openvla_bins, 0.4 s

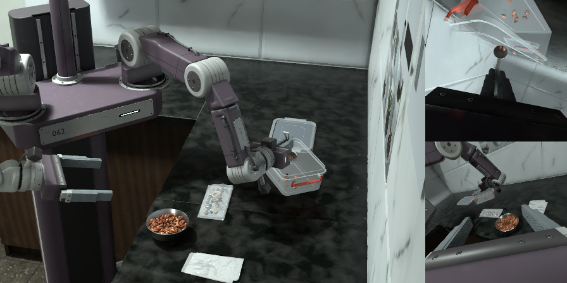R -266 89 1507, 88 6 46, 34 59 -73, 110. L 213 6 1821, 52 -26 82, -85 -17 49, 9. Camera 1036, 1 -87 -49

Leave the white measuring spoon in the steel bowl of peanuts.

128 128 128 128 128 128 255 126 124 117 170 141 127 15
